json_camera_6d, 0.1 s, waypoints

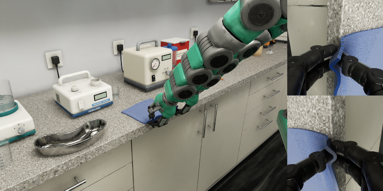R 135 61 983, -35 58 73, 54 76 -35, 0, tips 0 -10 146, 12 2 147, -12 3 147. L 37 98 899, -35 57 74, -53 -77 35, 0, tips 0 7 146, 12 -5 147, -12 -6 147. Camera 473, -2 -91 -41
{"right": {"position": [0.135, 0.061, 0.983], "rotation": [0.763, -0.279, 0.583, 0.544, 0.763, -0.348], "gripper": 0.000, "thumb": [0.000, -0.010, 0.146], "index": [0.012, 0.002, 0.147], "middle": [-0.012, 0.003, 0.147]}, "left": {"position": [0.037, 0.098, 0.899], "rotation": [-0.769, 0.274, -0.578, -0.535, -0.771, 0.346], "gripper": 0.000, "thumb": [0.000, 0.007, 0.146], "index": [0.012, -0.005, 0.147], "middle": [-0.012, -0.006, 0.147]}}

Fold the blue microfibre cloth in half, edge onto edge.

{"right": {"position": [0.121, 0.016, 0.979], "rotation": [0.762, -0.281, 0.583, 0.574, 0.711, -0.408], "gripper": 0.000, "thumb": [0.000, 0.015, 0.132], "index": [0.012, -0.017, 0.136], "middle": [-0.012, -0.017, 0.136]}, "left": {"position": [0.018, 0.053, 0.899], "rotation": [-0.762, 0.281, -0.583, -0.573, -0.712, 0.406], "gripper": 0.000, "thumb": [0.000, -0.019, 0.131], "index": [0.012, 0.015, 0.137], "middle": [-0.012, 0.013, 0.137]}}
